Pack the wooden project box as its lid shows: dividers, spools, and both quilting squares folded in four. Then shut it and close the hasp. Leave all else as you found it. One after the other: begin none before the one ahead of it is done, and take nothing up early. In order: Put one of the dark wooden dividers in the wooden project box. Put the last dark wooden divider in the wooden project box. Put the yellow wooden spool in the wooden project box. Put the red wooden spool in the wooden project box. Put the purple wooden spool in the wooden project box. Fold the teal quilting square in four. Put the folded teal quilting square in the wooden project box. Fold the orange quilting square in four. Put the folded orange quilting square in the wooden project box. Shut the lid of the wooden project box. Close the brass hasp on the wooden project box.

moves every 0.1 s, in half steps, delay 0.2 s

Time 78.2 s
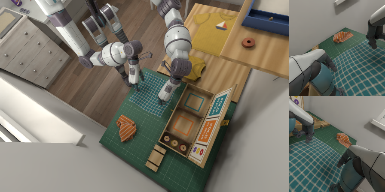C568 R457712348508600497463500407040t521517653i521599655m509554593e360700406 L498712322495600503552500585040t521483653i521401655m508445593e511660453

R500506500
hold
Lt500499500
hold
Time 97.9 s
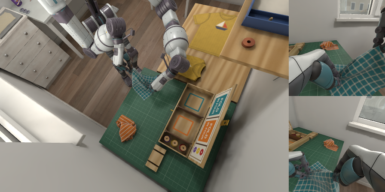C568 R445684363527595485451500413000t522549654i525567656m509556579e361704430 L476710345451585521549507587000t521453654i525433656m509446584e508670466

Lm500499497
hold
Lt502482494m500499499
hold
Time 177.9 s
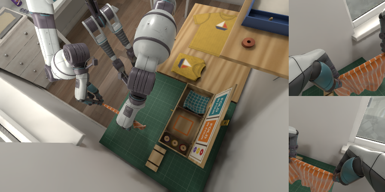C568 R413658304527593477451493413000t520548654i525562654m508556579e321675366 L459658278493600496549507587000t522457654i525438654m509445588e505594410

Rt503519494i503486495
Rt503522493i503484494
Rt503524491i502481492
Rt502517494i499488495
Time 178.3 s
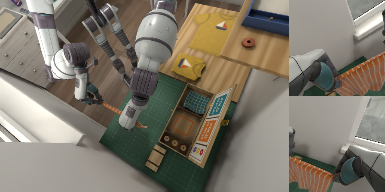C568 R413658304527594477451492413000t520548655i527561654m508556579e321675366 L460658278493600496549507587000t522457654i525438654m509445589e505594410

hold
hold
Rt505517495
Rt505520494i503486495
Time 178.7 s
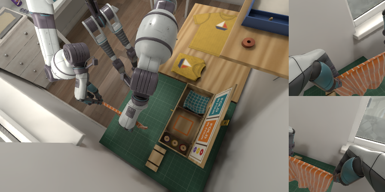C568 R413658304527594477451492413000t518548654i526561654m508556579e321675366 L460657278493600496549507587000t522457654i525438654m509445589e505594410

Rt505517495i502488496
hold
hold
hold
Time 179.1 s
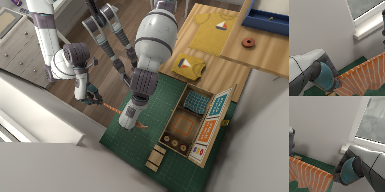C568 R413658304527594477451492413000t518548654i527561654m508556579e321675366 L460657278493600496549507587000t522457654i525438654m509445589e505593410

L500500500500500498500
hold
hold
L502500500
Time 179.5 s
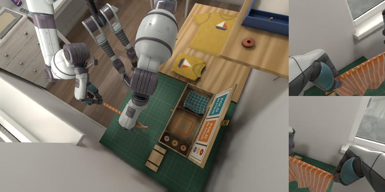C568 R413658304527594477451492413000t518548654i526561654m508556579e321675366 L460658278494600496549507587000t522457654i525438654m509445589e505593410

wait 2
Rt505520494i503485494
Rt505522493i503483493
Rt505525491i503481491
Rt504519494i500487495m500500499
Rt504516495i500489496
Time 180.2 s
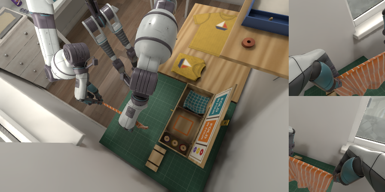C568 R413658304527594477451492413000t519548654i529560654m508556579e321675366 L460657278494600496549507587000t522457654i525438654m509445589e505593410

Rt506517495i502487495
Rt505516495
Ri501488495m500500501
hold
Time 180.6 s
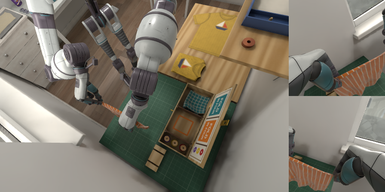C568 R413658304527594477451492413000t518549654i527561654m508556578e321675366 L460657278494600496549507587000t522457654i525438654m509445589e505593410

hold
hold
hold
hold
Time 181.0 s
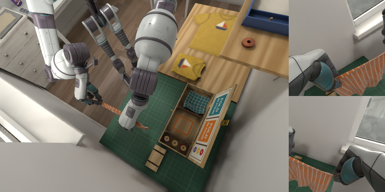C568 R413658304527594477451492413000t517550654i526562654m508556579e321675366 L460657278494600496549507587000t522457654i525438654m509445589e505593410

hold
hold
hold
hold
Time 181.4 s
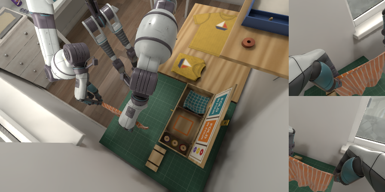C568 R413658304527594477451492413000t517550654i526562654m508556579e321675366 L460657278494600496549507587000t522457654i525438654m509445589e505593410

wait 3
Re515516513
Re535534531
Rt506517495i502486495e548544541
Rt506519493i502483493e552542542
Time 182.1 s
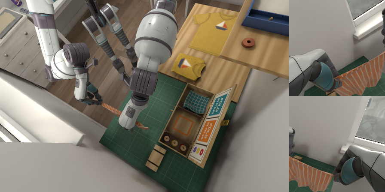C568 R413658304527594477451493413000t517550654i526562654m508556579e325678369 L460657278494600496549507587000t521457654i525438654m509445589e505593410

Rt506522492i502481492e554540543
Rt507524491i504478490e556538543
Rt507527490i504476489e558534543
Rt507529488i503474487e559532545
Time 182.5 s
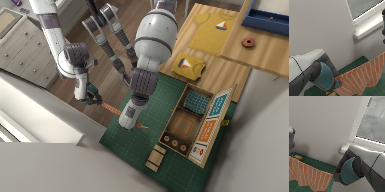C568 R413658304527594478452493413000t517550654i527561654m508556579e336687378 L460657278494600496549507587000t521457654i525438654m509445589e505593410

Re561528544
Re563526546
Re565522545
Re567520545
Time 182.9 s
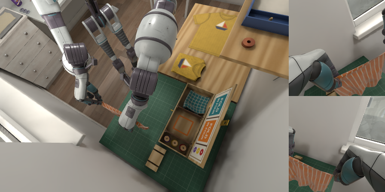C568 R413658304527594477452493413000t516550653i526561654m508556579e349693388 L460657278494600496549507587000t521457654i525438654m509445589e505593410

Re569516544
Re569512544
Re571508544
Re561504538
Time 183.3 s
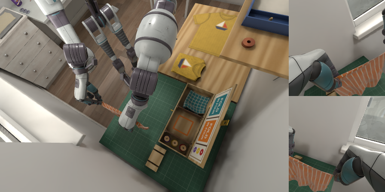C568 R413658304527594478452493413000t516550653i526561654m508556579e364697397 L460658278494600496549507587000t521457654i525438654m509445589e505593410

hold
Rt508526490i504477489
R498500500500500500500t507519494i503484493m500500499
Rt507515496i502488496
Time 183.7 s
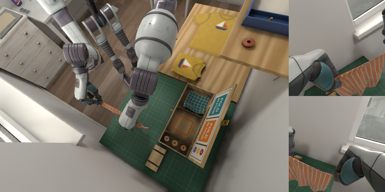C568 R413658304527594477451493413000t516550653i526561654m508556579e372697402 L460657278494600496549507587000t521457654i525438654m509445589e505593410

hold
Rt505506498 L500500500
Rt508509497i499490495m500499501
Rt510512496i501488495
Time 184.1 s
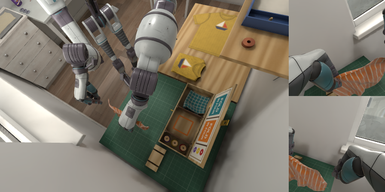C568 R413658304527594477451493413000t514558651i528557653m508556578e372697402 L460657278494600496549507587000t521457654i525438654m509445589e505593410

Rt509494503i498509503m500499502
Rt509494503m500499507
R494512510504502499500i496508502m500499510 L490512508502500502500t501488496i502510496m500500499
R484528522508504500500m500499510 L476528520506502501500t502479493i503518493m500500497
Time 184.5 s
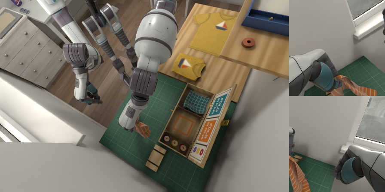C568 R413658304527594477451493413000t514557651i528558653m508555579e372697402 L460657278494600496549507587000t521457654i525438654m509445589e505593410

R482546541508506500500m500500507 L471548535510506500500t503471489i505526488m500500496
R488560558508506500500t509496502m500500504 L474562551508506500500m500500496
R505568569505504503500m500500503 L498570566504504501500i502526487m500500496e543526538
R526568572499502504500 L522568573499502504500m500500496e559526555
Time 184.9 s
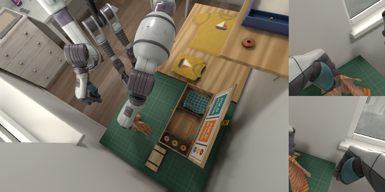C568 R410665310526595481449497414000t512555651i526558653m508554590e369700412 L455664283494600501551503586000t517453653i528440654m509445586e506597412

R536564574495500505500e458516589 L538562574495500505500m500500496
R539568575495500505500e433512568 L539568577495500505500
R536568574495500503500e434510563 L537570576495502505500m500499498
R538566572495500503500e456504573 L538564574495500505500m500499498
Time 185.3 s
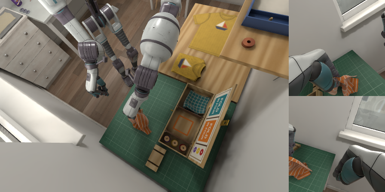C568 R415679326523595480448495415000t512555651i526557653m508554593e360704430 L460679298492600499552505586000t514452652i526441653m509445581e519603424

R541564575495500503500e461502568 L541566575495500505500
R545560576493500504500e449500538 L545562576493500506500
R545562576493500504500e454498534 L546564578493500506500
R545562574495500503500e475496546 L545560576495500505500
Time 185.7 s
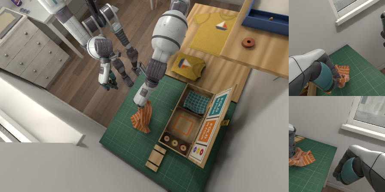C568 R423693341521595475448489415000t512555651i526557653m508554593e350705442 L468693313489599494552511585000t514452652i526441653m509444578e530611440

R544554572497500503500e493496553 L544552572495500503500
R545546568497498503500e495498532 L544546570497500503500
R544534562e489500498 L543534564497500503500
R541522557498500500500e499500494 L543524556
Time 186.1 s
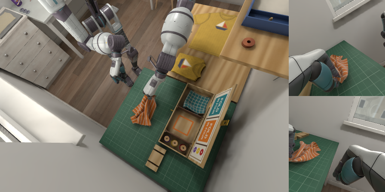C568 R433705356518594471448484416000t512555651i526557653m508554593e346704451 L478705329486599490551516584000t514452652i526441653m509444578e538618457

R534516546e512500508 L534516546
R528512537e516500517 L526512535
R517506521 L517506521
R506500507 L508502509
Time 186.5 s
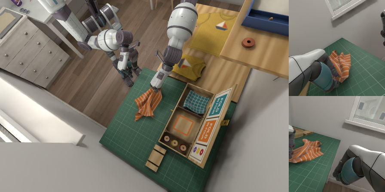C568 R441710368517593469448482416000t512555651i526557653m508554593e347704452 L486709340485598488551518584000t514452652i526441653m509444578e542621468

hold
hold
R500500500
hold
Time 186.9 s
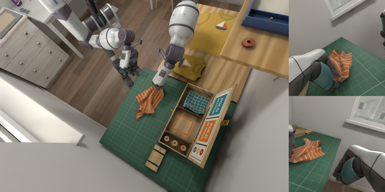C568 R442710369518594469448482416000t512555651i526557653m508554593e348704453 L487710342485598488551518584000t514452652i526441653m509444578e542621469

hold
hold
hold
hold
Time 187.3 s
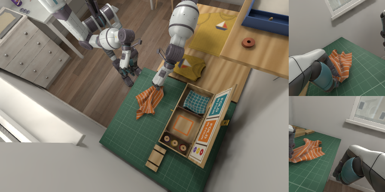C568 R442710369518594469448482416000t512555651i526557653m508554593e348704453 L487710342485598489551517584000t514452652i526441653m509444578e542621469

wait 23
R506490478507490503500 Lt510478492i504520490
R511478455513480503500t509494502i498510503 Lt509484495i503515494
R513468438515472505500t508488502i498514503e517504429 Lt508488497i502511496
R515468435518470506500t507484502i498514501e518502420 Lt508491498i501509497
R516466433518468506500i497519502e523500415 Lt508492499i501506498
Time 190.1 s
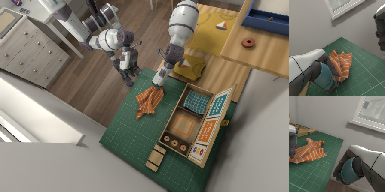C568 R444707364518596477457487411000t512555651i526558653m508554593e350705444 L487710342485598488551518584000t514452652i526441653m509444578e542621469

R517466437517470504500t505492501i498513500e525496419 Lt508493499i501505498
R511474448513476503500i499507500e520496432 Lt508495499i501504498m500500501
R510480463509482502500t502499500i500502500 Li501504499m500500502
R504490481506490501500 Li500503499m500501503
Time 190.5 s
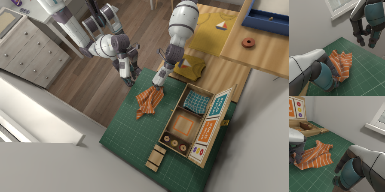C568 R447701351517598493478497403006t520539653i523577655m508554593e355704428 L487710342485598489551517584000t514452652i526440654m509444578e542621469

Lt508496500m500501503
Lt508496500m500501503
Li500502499m500500503
hold
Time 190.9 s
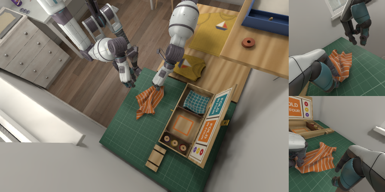C568 R448699347517599498484500401007t521539653i524577655m508554593e357704424 L487710342485598489551517584000t514453652i526440654m509445582e542621469

Lt507497500m500500502
Lt507497500
R500502500
Lm500500501
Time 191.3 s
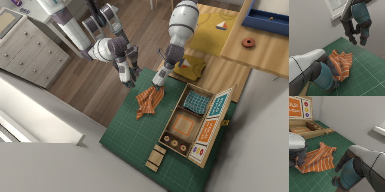C568 R448699347517599497484500401007t521539653i524577655m508554593e357704424 L487710342485598489551517584000t514453653i526440654m509445585e542621469

hold
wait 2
R514510479499494506500t500504500i500496500
R528520457501488514500t500505500i500495500
R539530436502484520500t500505500i501494500
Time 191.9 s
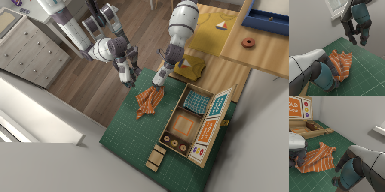C568 R448699347517599497484500401007t521539653i524577655m508554593e357704423 L487710342485598489551517584000t515453653i526440654m509445586e542621469

R544534431503484522500t500501500i500498500e535482425
R535536445501486516500t500503499i501496499m500500498e520484440
R520536469500492508500t500501500i500499500m500500501e496488454
R506538489498496502500t500501500i500498500m500500501e471492461
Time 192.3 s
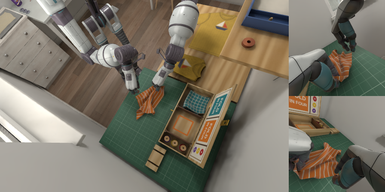C568 R456706334502600500495500400000t522544653i524572655m508554593e364700409 L487710342485598489551517584000t515453653i526440654m509445586e542621469

R502536498t500501500i500498500m500500498e464492465
R496528499i500500499m501500500e471496482 L498498500
R493518504i500501500m500500501e479500498 L493500504m500500501
R480508512 L478502513
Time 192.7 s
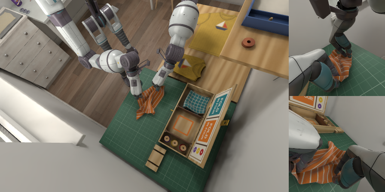C568 R457713332499600500498500400000t522545653i524569655m508554592e358699402 L487710342485598489551517584000t515453653i526440654m509445586e542621469

R464508522t500501500i500499500m500500499 L465500520
R453508527m500500497 L456500524
R450508525m500500496 L456498524
R452508525t499499501i499502501m500500501 L456496522e504486499
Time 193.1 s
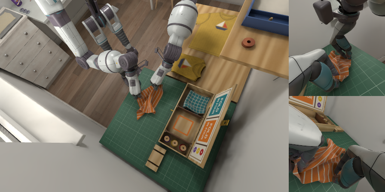C568 R451714335501600499498499400000t522547653i525569654m509554592e352700405 L481710346485598489551517584000t515454653i526440654m509445587e543619470

R454508524 L458498521e503488497
R456508524 L460500521e502496500
R458508523m500500501 L461502521502502502500e500504502
R469504517t499498500i500502500 L474498514e500502502
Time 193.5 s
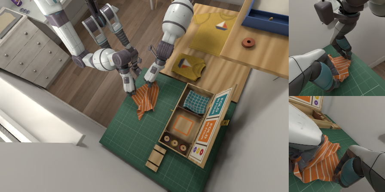C568 R443714339501600499498499400000t522547653i524570655m509554592e343701409 L473710350485598488551517584000t515454653i526440654m509445587e543618470

R482494510t499498500i500501500 L485498507e500502502
R489472506500498502500t499498500 Le500500502
R493452506494494499500t499500500
R488452511485488495500t500501500i500499500
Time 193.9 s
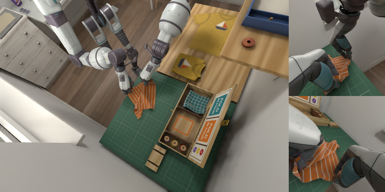C568 R438713342500600499498499400000t521545654i524572655m509554593e339701411 L468710353485598489551517584000t515454653i526440654m509445587e543618470

R481466518476480493500e426488500
R476474522474478491500e406482502
R476476520473478489500
R479482517476480491500
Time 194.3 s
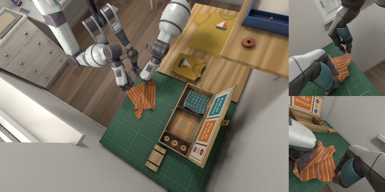C568 R435704344504599486509486401000t521545654i524571655m509554593e326698410 L468710353485598489551517584000t515454653i526440654m509445587e543618470

R485488516480482492500
R492492510
R497498503496496499500
hold
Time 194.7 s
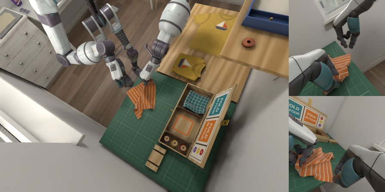C568 R432700347513595472520470407000t521546654i524571655m509554593e312694411 L468710353485598489551517584000t515454653i526440654m509445587e543618470

hold
hold
R496514501489494496500t500499500i500501500
R492530500476488491500t500496500i499504500
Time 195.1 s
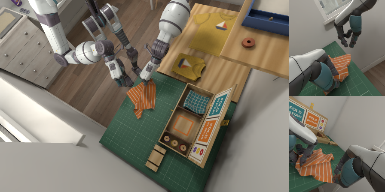C568 R432700347513595471521469407000t521546654i524571655m509554593e312694411 L468710353485598489551517584000t515454653i526440654m509445587e543618470

R486540501467484489500t500492500i499507500
R486538501465484489500t501490500i499510500e425468520
R488540503465484489500t501489500i499511500e434470518
R490542500465482489500t500489500i499511500e443474522
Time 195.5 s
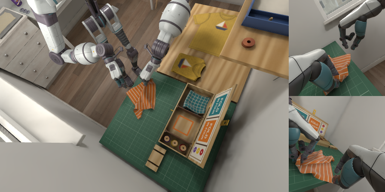C568 R430705347521588457527452416004t521540654i524576655m509554593e298689415 L468710353485598489551517584000t515454653i526440654m509445587e543618470

R490542500465482489500e453478527
R491540498467482489500e468484521
R504536489474486491500e490494508
R516530478482490494500
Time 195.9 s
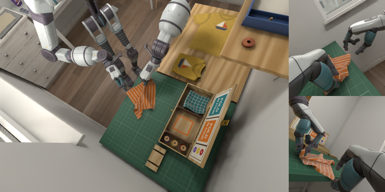C568 R429713346533573440532432434022t521528654i523588655m509554593e288684420 L468710353485598489551517584000t515454653i526440654m509445587e543618470

R527516472489494496500
R527510474
R517502484500500500500
hold
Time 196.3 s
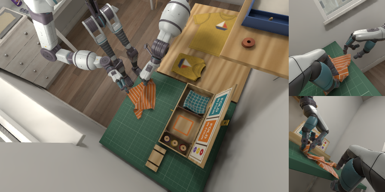C568 R432718341539564434533423445023t521528654i522588655m509554593e292686418 L468710353485598490551517584000t515454653i526440654m509445587e543618470

hold
hold
hold
hold
